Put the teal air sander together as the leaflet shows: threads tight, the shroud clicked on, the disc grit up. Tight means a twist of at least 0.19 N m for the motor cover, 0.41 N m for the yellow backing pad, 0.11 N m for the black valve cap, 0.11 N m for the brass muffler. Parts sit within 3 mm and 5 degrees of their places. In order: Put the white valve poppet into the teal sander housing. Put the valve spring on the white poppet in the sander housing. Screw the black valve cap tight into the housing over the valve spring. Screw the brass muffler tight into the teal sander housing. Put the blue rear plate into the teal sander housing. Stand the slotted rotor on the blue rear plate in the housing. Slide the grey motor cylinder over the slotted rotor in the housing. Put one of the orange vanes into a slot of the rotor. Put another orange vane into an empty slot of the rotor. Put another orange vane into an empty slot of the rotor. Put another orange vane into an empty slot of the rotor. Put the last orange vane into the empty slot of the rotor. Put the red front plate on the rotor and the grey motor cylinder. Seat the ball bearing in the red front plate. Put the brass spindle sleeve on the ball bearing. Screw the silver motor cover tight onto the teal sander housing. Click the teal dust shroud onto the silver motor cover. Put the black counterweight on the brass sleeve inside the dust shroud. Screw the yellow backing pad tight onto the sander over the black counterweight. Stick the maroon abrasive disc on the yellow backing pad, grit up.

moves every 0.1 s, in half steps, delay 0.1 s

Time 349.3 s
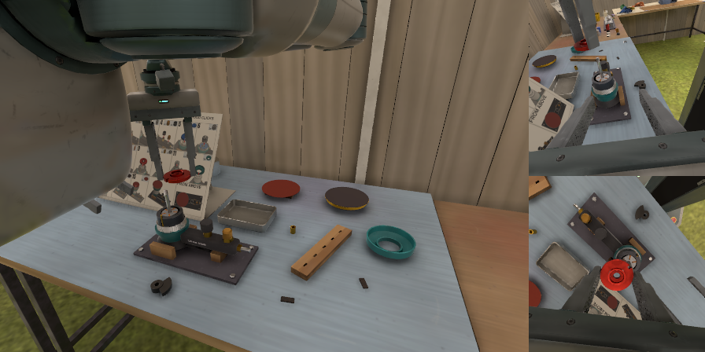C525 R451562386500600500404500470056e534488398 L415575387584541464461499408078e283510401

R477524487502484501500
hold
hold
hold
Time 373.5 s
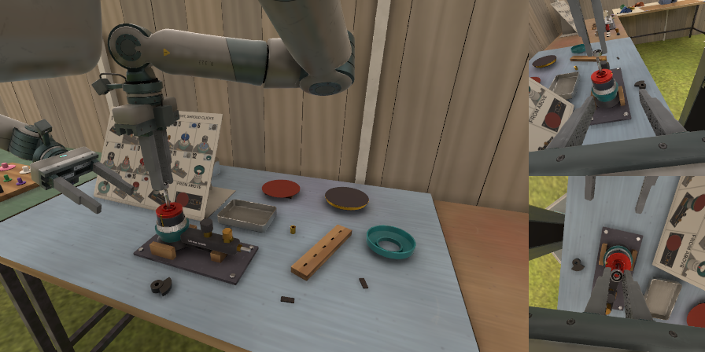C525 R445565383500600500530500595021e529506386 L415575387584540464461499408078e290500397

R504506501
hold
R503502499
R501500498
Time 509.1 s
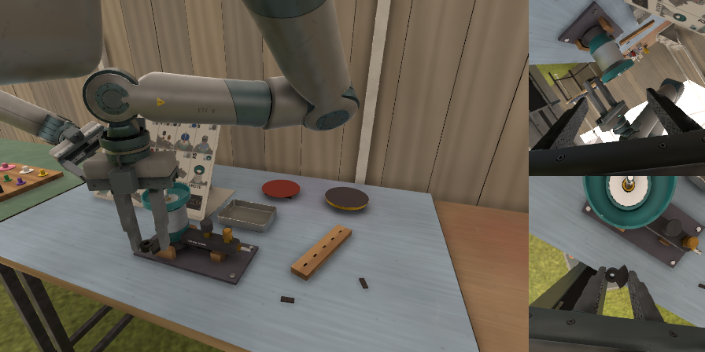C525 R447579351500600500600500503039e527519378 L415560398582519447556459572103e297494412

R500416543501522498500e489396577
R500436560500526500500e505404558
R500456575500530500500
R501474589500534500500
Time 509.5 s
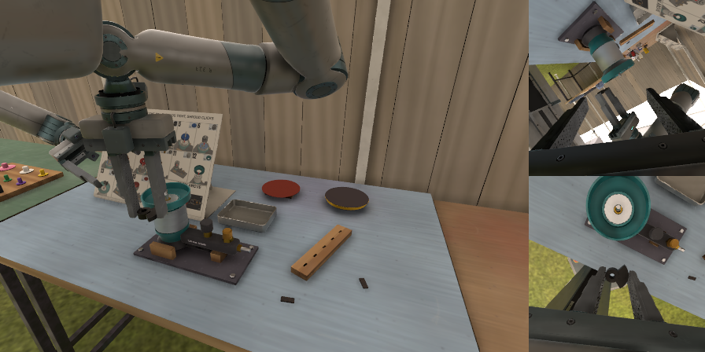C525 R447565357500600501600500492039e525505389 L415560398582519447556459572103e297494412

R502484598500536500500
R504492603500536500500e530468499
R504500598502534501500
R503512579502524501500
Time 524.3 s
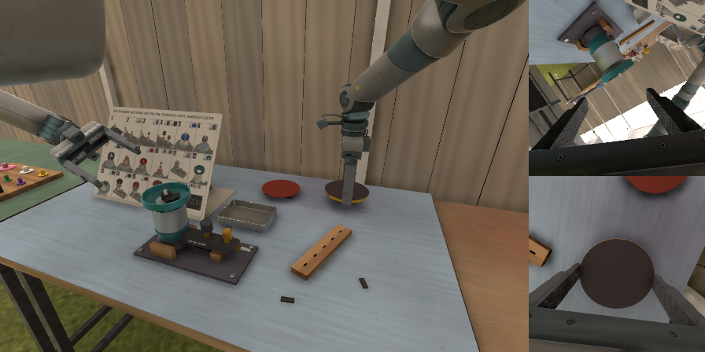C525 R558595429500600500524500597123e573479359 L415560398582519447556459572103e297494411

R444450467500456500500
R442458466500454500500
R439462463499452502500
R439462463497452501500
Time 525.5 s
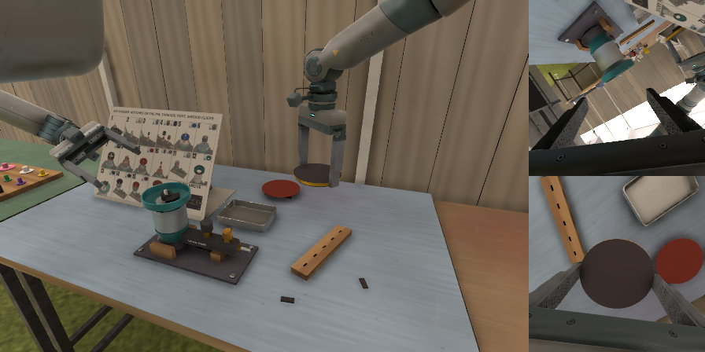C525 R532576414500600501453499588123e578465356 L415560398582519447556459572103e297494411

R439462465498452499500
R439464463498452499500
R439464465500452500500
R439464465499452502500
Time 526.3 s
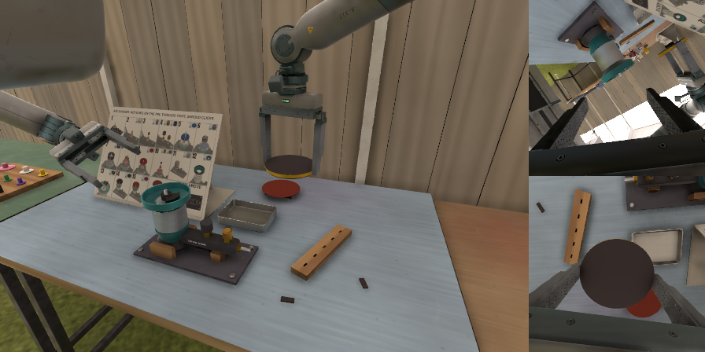C525 R514565405500600500415500553123e575458361 L415560398582519447556459572103e296494412

R433476469500452500500
R433482473500450500500
R430488475500450500500
R432490477498452499500
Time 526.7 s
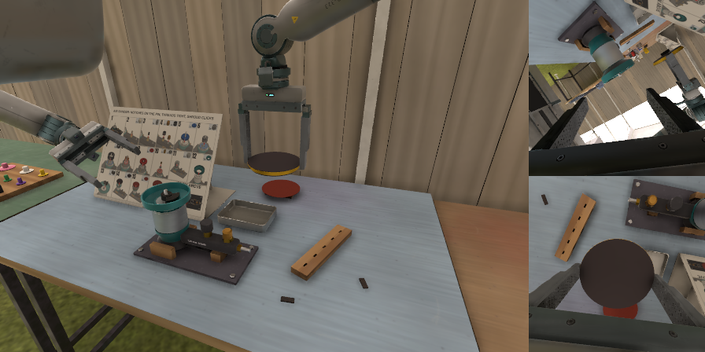C525 R504562400500600500405500530123e572455366 L415560398582519447556459572103e297494411

R430492476498452499500
R430492476499452502500
R430492476499452502500
R430492476499452502500
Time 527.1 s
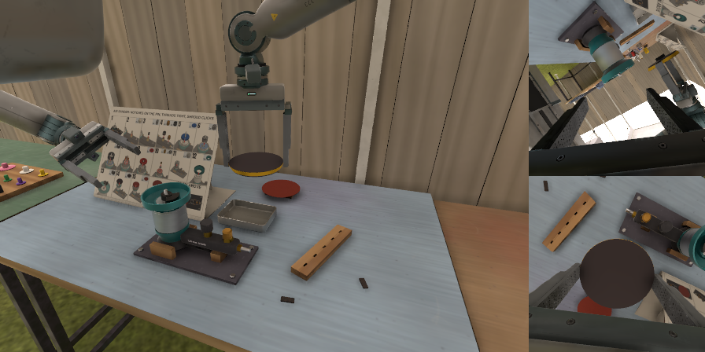C525 R493561397500600500400500505123e565455374 L415560398582519447556459572103e297494412

R430492476500452500500e444496555
R430492476500452500500
R430492476500450500500
R430492475500450500500
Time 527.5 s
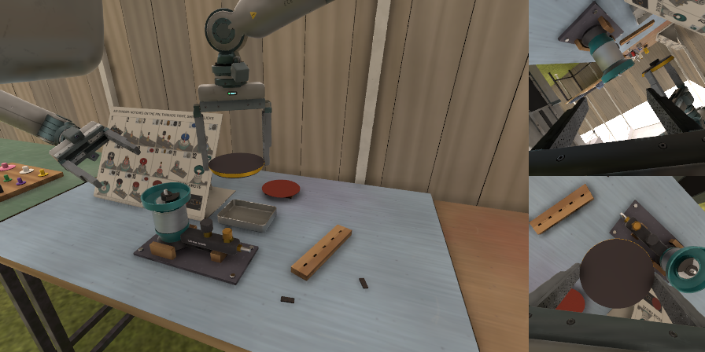C525 R482560394500600500402500480123e557455382 L415560398582519447556459572103e297494412

R430492476500452500500
R432492477499452502500
R432492477499452502500e431492548
R432492477499452502500
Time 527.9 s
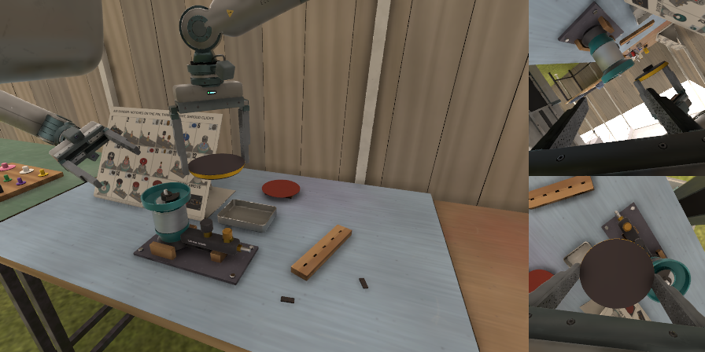C525 R471559391501600500411500455123e548454390 L415560398582519447556459572103e297494412

R432492477502452501500
R432492477502452501500
R430492476502452501500
R431492479500452500500
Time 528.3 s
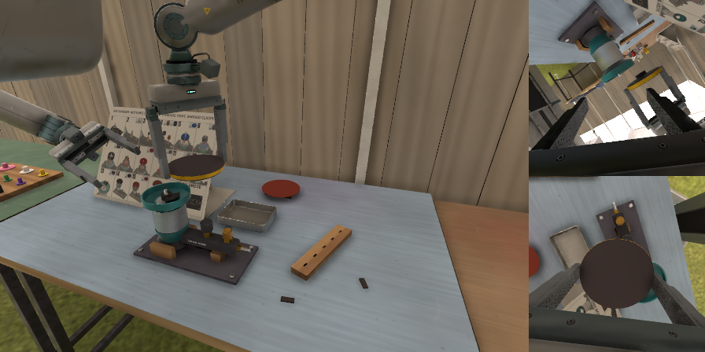C525 R461558388500600500425500434123e537453397 L415560398582519447556459572103e297494412

R432496477500452500500
R435504479500454500500
R445518480500464500500
R461530484500476500500
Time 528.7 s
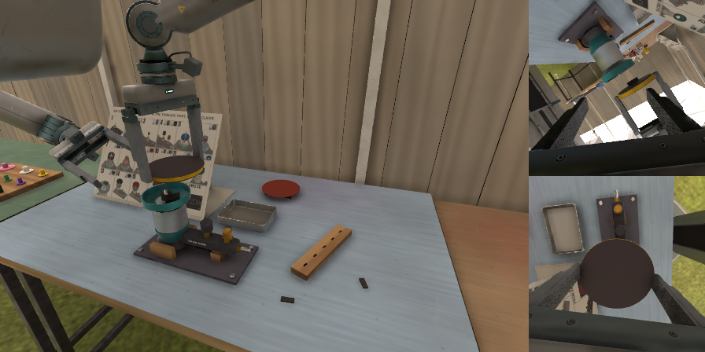C525 R450557385500600500444500417123e524453403 L415560398582519447556459572103e297494412

R478528489499486502500
hold
hold
hold
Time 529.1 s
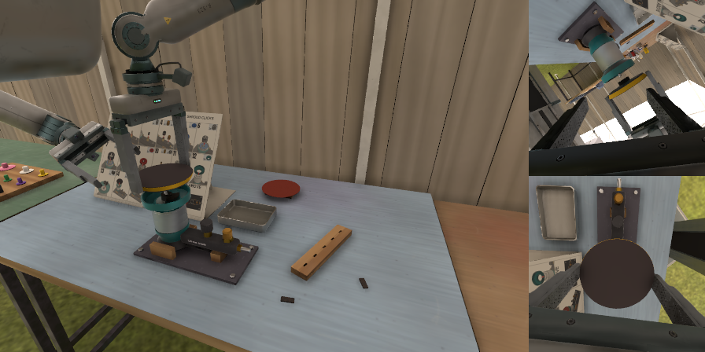C525 R445562384500600500454500411123e518457405 L415560398582519447556459572103e297494412

hold
hold
R499500497
R499504497501500498500
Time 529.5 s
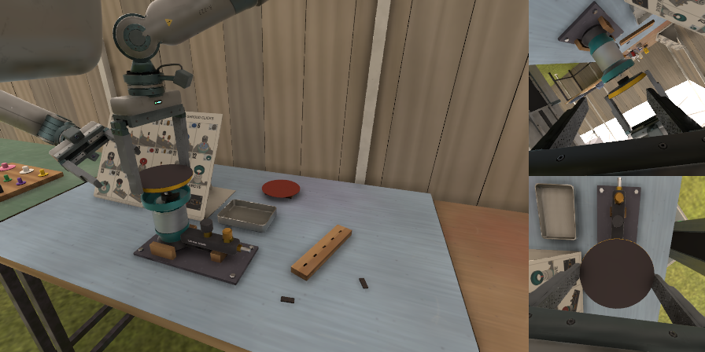C525 R445562383500600500454500411123e519457405 L415560398582519447556459572103e297494412

R498508499
hold
hold
hold
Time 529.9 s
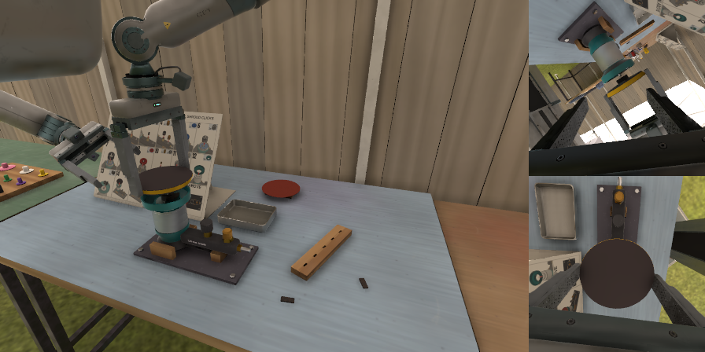C525 R445563384501600500454500411123e518458405 L415560398582519447556459572103e297494412

hold
hold
hold
R501500496
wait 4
R503498497
hold
hold
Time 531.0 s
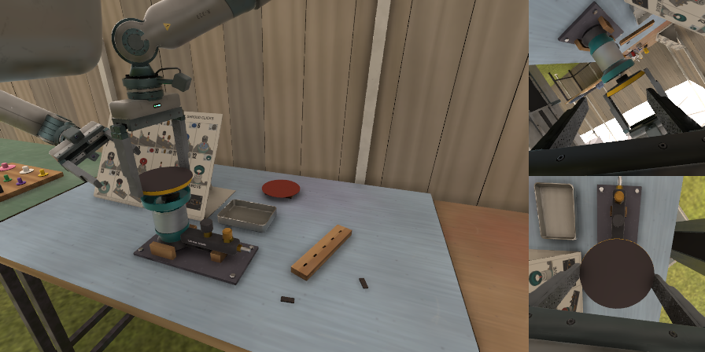C525 R445563384501600500454500411123e517458405 L415560398582519447556459572103e297494412

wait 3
R501500498
R501502498
hold
R501502496
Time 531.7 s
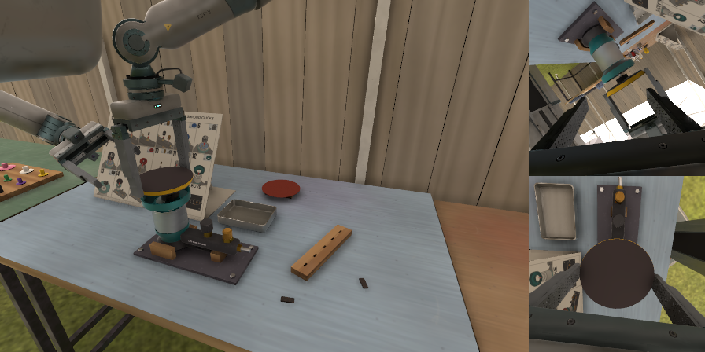C525 R445564384501600500454500411123e518458405 L415560398582519447556459572103e297494412

R501502496
R501502496
R501502498
R501502498
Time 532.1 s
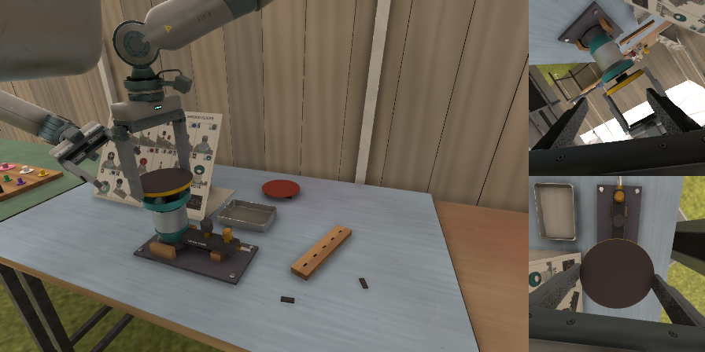C525 R445564384501600500454500411123e518459405 L415560398582519447556459572103e297494412

R501504498
hold
R501502496
R501498496
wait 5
R503498497500500500504
R503500497
hold
R503502497
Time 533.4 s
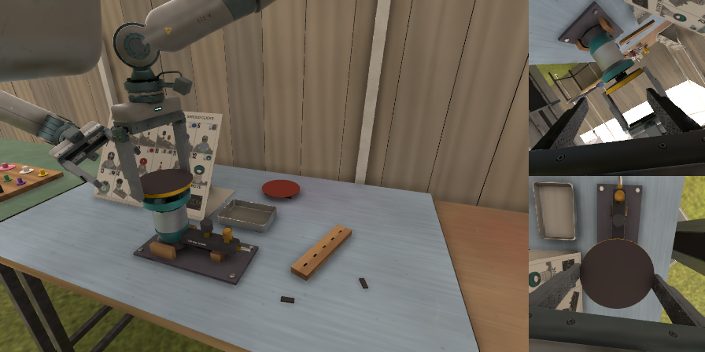C525 R445565384501600500454500411123e518460405 L415560398582519447556459572103e297494412

R503502497500508500500
R503502497500528500500
R503502497500550500500
R503502497500568500500
R503502497500576500500
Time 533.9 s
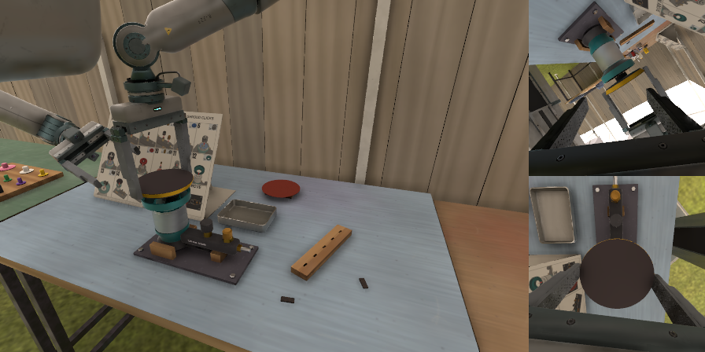C525 R445565384501600500445500416123e519461405 L415560398582519447556459572103e297494412

R501502496500580500500
R501502496500580500500
R501500496500582500500
R501500496500582500500
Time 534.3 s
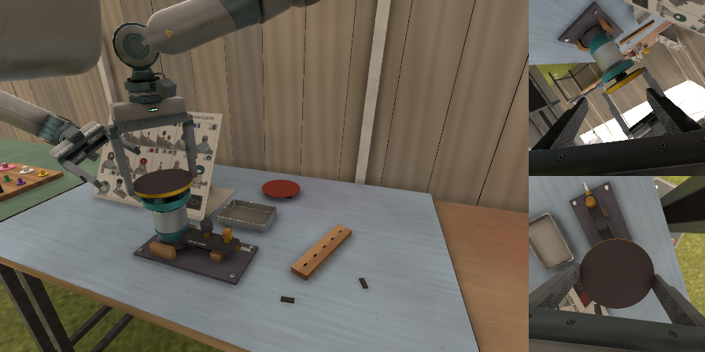C525 R445565384500600500417500444123e522467403 L415560398582519447556459572103e297494412

R501502496500582500500
R501500496500580500500
R501502496500580500500
R501500496500580500500
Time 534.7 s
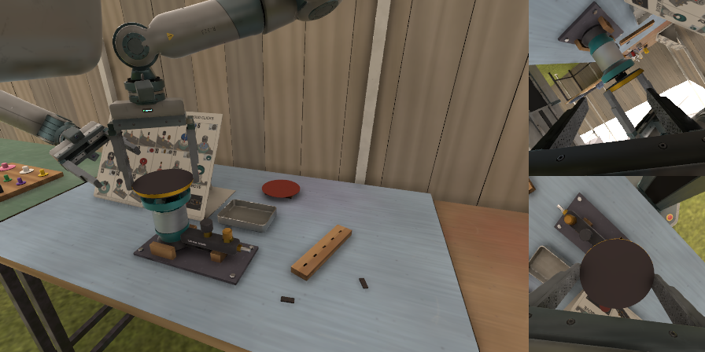C525 R445565384500600499401500483123e524473401 L415560398582519447556459572103e297494412

R501500496500580500500
R501502496500580500500
R501502496500580500500
R501500496500580500500
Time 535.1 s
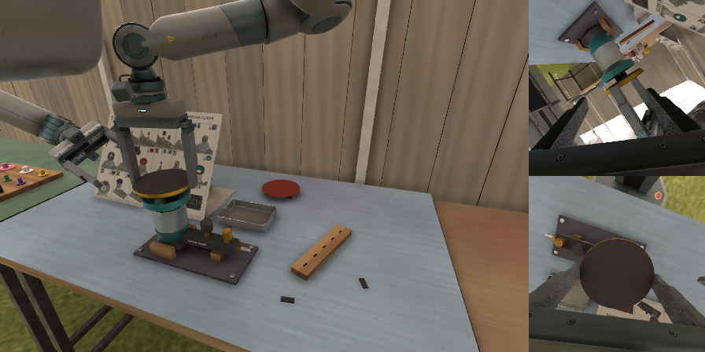C525 R445565384500600499403500524123e527479398 L415560398582519447556459572103e297494412

R501500496500580500500
R501500496500580500500
R501502496500580500500
R501502496500580500500
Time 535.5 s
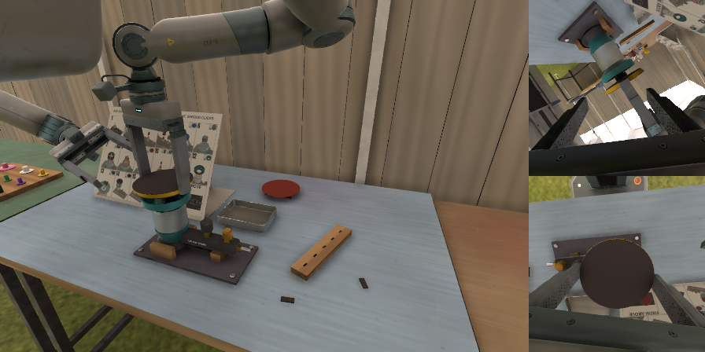C525 R445565384500600500421500562123e528486396 L415560398582519447556459572103e297494412

R501500496500580500500
R501500496500580500500
R501500496500580500500
R501502496500582500500
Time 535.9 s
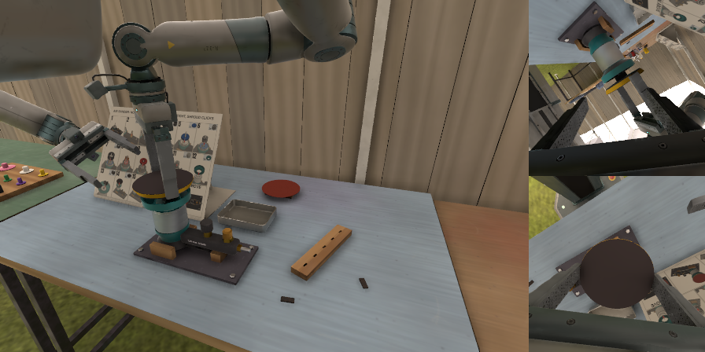C525 R445565384500600500453500588123e529492393 L415560398582519447556459572103e297494412

R501502496500580500500
R501500496500580500500
R501500496500580500500
R501500498500580500500
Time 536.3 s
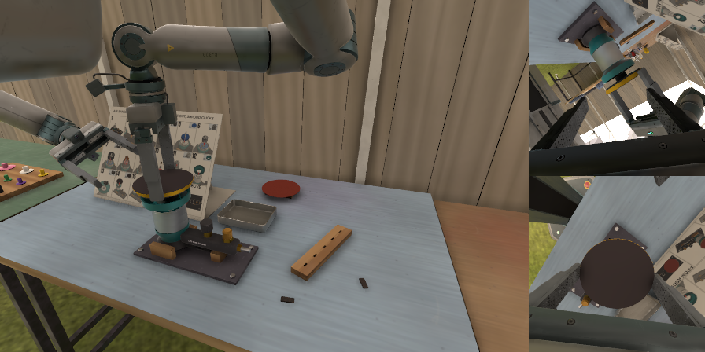C525 R445565384500600500493500600123e530498389 L415560398582519447556459572103e297494412

R501502498500580500500
R501502498500580500500
R501500498500580500500
R501500498500580500500
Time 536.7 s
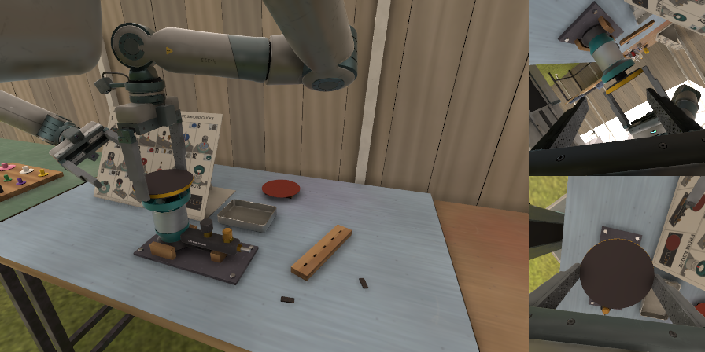C525 R445565384500600500535500594123e530505386 L415560398582519447556459572103e297494412

R501500498500580500500
R501502498500580500500
R501502498500580500500
R501500498500580500500
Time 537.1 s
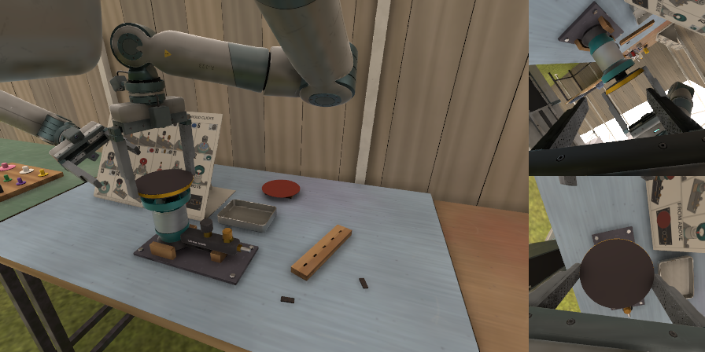C525 R445565384500600500570500571123e529511382 L415560398582519447556459572103e297494412

R501500498500580500500
R501500498500580500500
R501502498500580500500
R501502498500580500500
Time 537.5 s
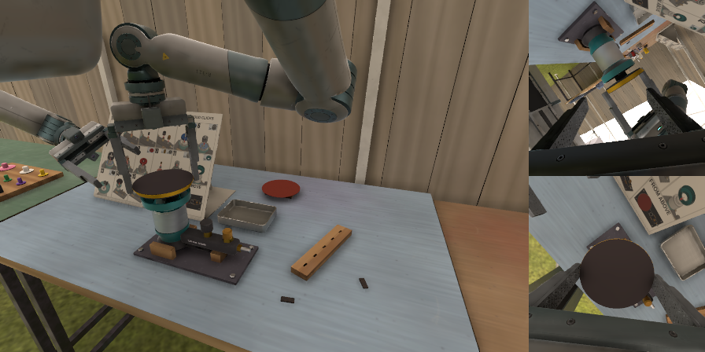C525 R445565384500600500593500537123e527518378 L415560398582519447556459572103e297494412

R501500498500580500500
R501500498500578500500
R501500498500578500500
R503502499500580500500
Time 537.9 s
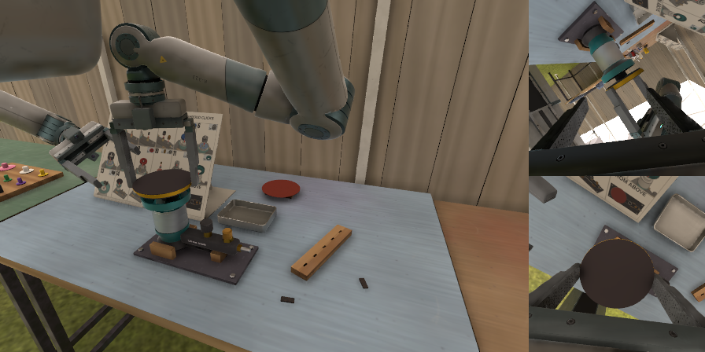C525 R445565384500600500600500496123e525524373 L415560398582519447556459572103e297494412

R503500499500580500500
R503500499500580500500
R503500499500580500500
R503502499500580500500
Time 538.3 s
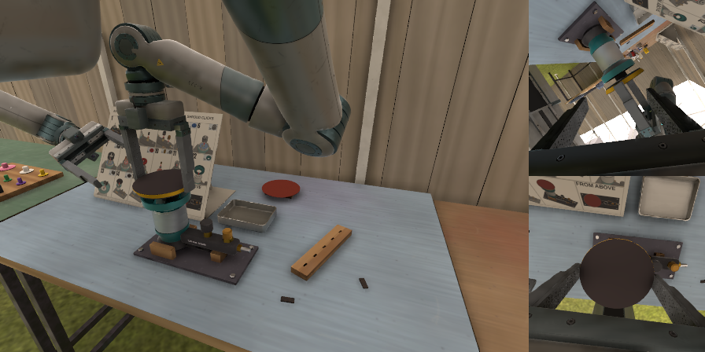C525 R445565384500600500590500455123e522530368 L414560398582519447556459572103e297494412

R503502499501580498500
R503502499501572498500
R503500499501550498500
R503500499501528498500
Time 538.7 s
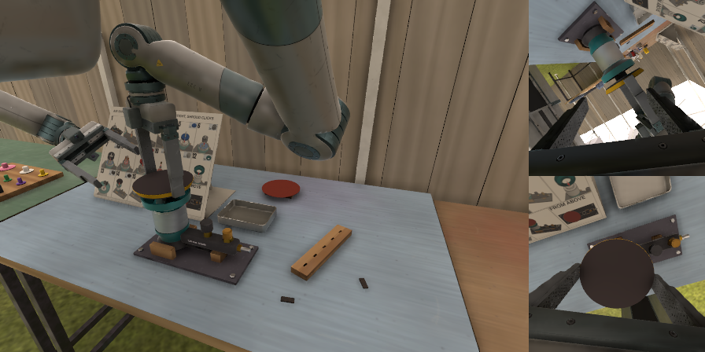C525 R445565384500600500564500423123e522530368 L415560398582519447556459572103e297494412

hold
hold
hold
hold
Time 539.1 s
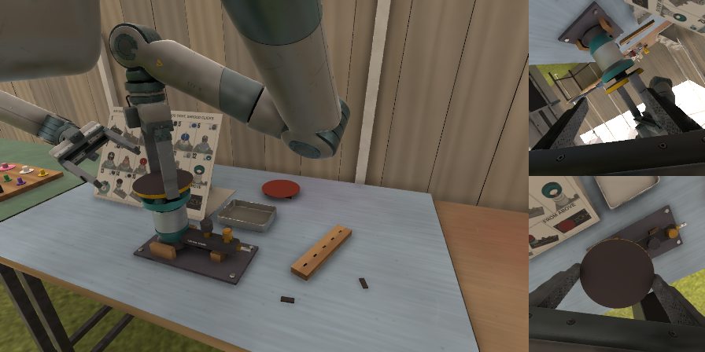C525 R445565384500600500554500416123e522530368 L415560398582519447556459572103e297494412

R503500497500500500506
hold
hold
hold
hold
hold
hold
hold
R503500499501500498500
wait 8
R501498498500500500515
hold
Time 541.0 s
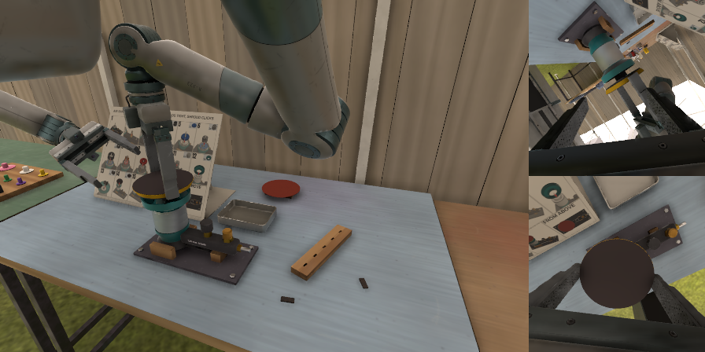C525 R445565384500600500553500415124e522530368 L415560398582519447556459572103e297494412

hold
hold
hold
hold
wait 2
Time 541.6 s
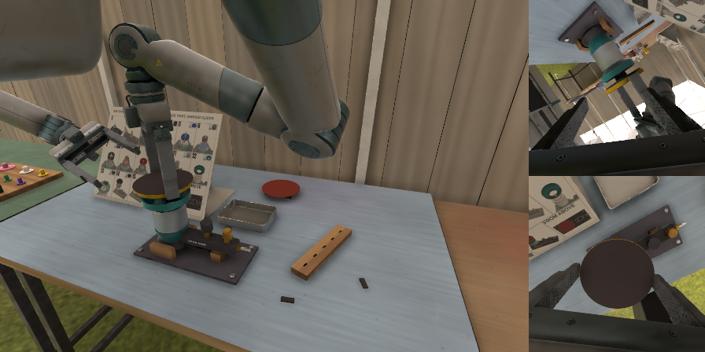C525 R445565384500600500553500415128e522530368 L415560398582519447556459572103e297494412

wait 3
R501500496500492500500
R501500496500470500500
R501500496500444500500
R501498496500426500500
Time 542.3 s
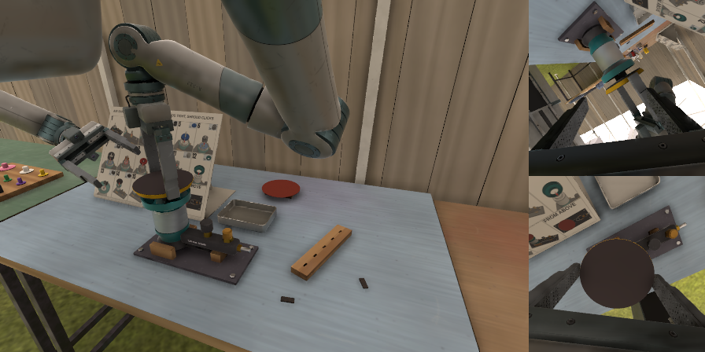C525 R445565384500600500557500418128e522530369 L415560398582519447556459572103e297494412

R501498498500416500500
R501498496500414500500
R501498496499412502500
R501498496499412502500
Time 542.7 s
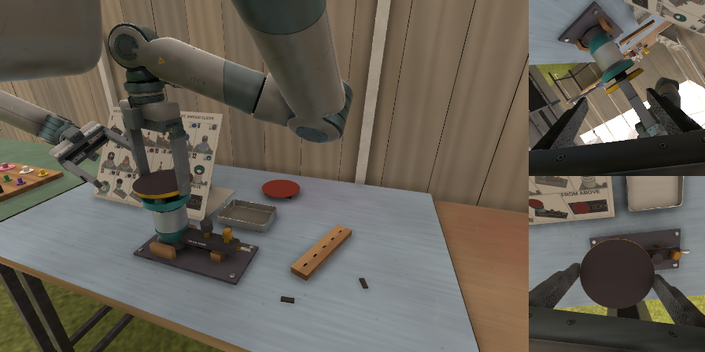C525 R445565384501600500585500447128e525524374 L415560398582519447556459572103e297494412

R503498499499412502500
R503498499500412500500
R501498498500412500500
R501498498500412500500
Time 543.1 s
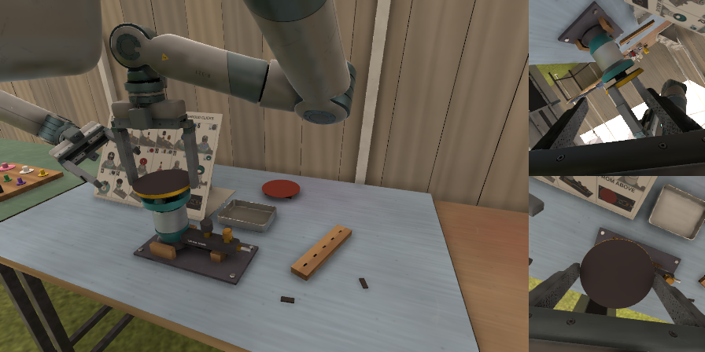C525 R445565384500600500600500491128e527517379 L415560398582519447556459572103e297494412

R500498496499412502500
R501498496499414502500
R501498496499414502500
R501498496500414500500
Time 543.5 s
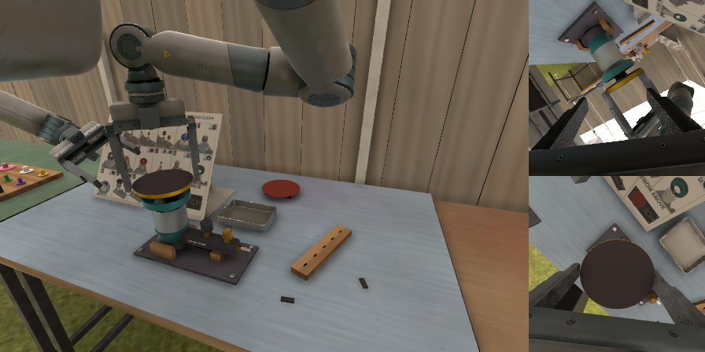C525 R445565384500600500593500536128e529510383 L415560398582519447556459572103e297494412

R501498496500412500500
R501498498500412500500
R499498497500412500500
R501498498500412500500
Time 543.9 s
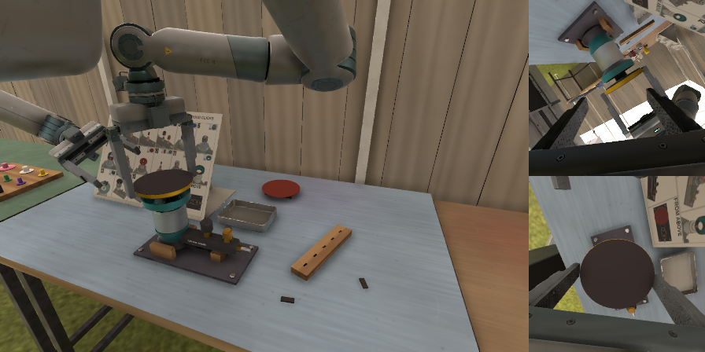C525 R445565384500600500567500574128e529503387 L415560398582519447556459572103e297494412

R501498496499412502500
R501500496499412502500
R501498498499412502500
R501500496500412500500
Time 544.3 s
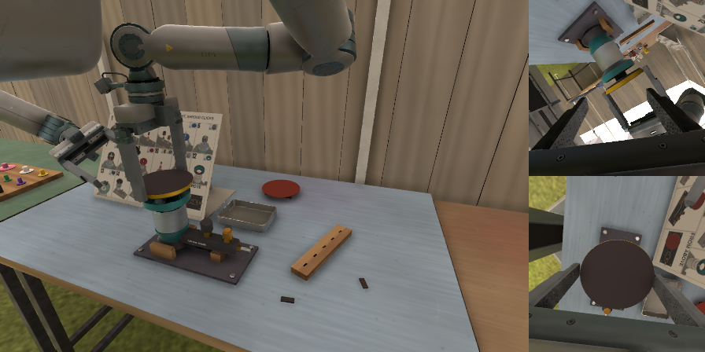C525 R445565384500600500527500596128e529496391 L415560398582519447556459572103e297494412

R501498498500412500500
R501498496500412500500
R501498498500414500500
R503498499500420500500
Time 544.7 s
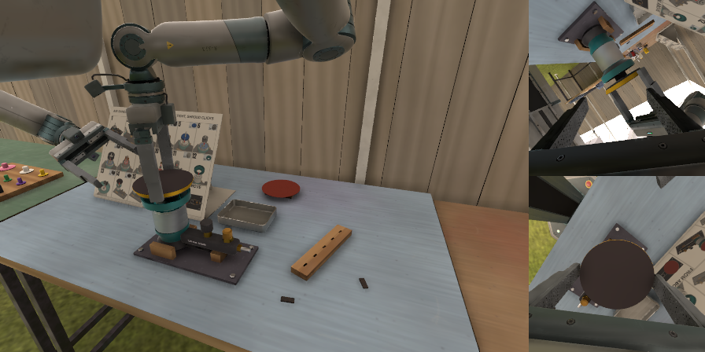C525 R445565384500600500480500598128e529490394 L415560398582519447556459572103e297494412

R501498498500444500500
hold
hold
hold
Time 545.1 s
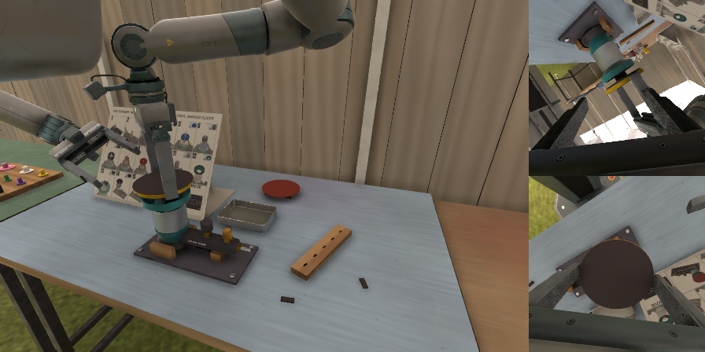C525 R445565384500600500448500585128e528485396 L415560398582519447556459572103e297494412

hold
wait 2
R501500496500500500496
hold
R501498496500500500496
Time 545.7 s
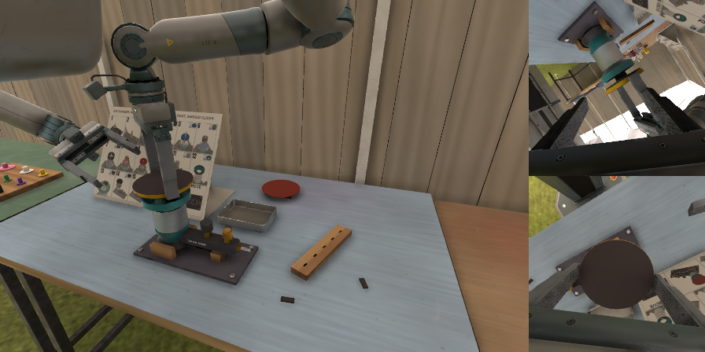C525 R445565384500600500447500585125e528485396 L415560398582519447556459572103e297494412

hold
R501498498500500500496
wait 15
R501498496500504500500
R501498496500514500500
R501498496500528500500
R501498496500538500500
